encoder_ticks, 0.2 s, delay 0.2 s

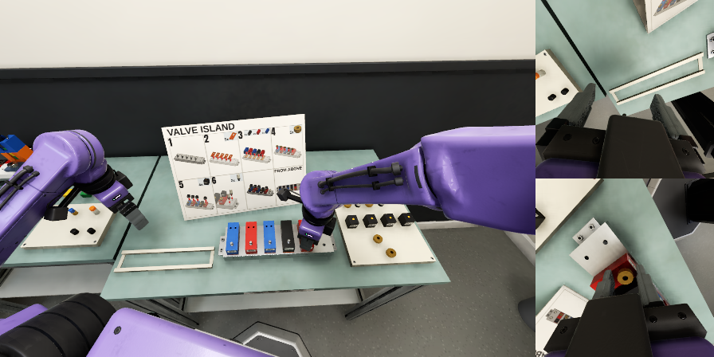R joints 153 -14 32 114 6 -42 149, 391 -26 83, 0 0 -100, -98 17 0, 38. L joints 135 114 63 132 -34 -147 62, 311 437 148, 0 0 -100, -32 -95 0, 92. Torso joints 712. Base. Head 14 49. Camera 126 20 606, 64 16 -75, 25 -97 0
3794,1887,2408,3349,2121,1571,3740,38,3580,3350,2766,3551,1663,375,2753,92,712,0,0,2048,2210,2601

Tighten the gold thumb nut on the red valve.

3790,1894,2412,3352,2104,1572,3712,31,3580,3350,2766,3551,1663,375,2753,92,712,0,0,2048,2210,2601
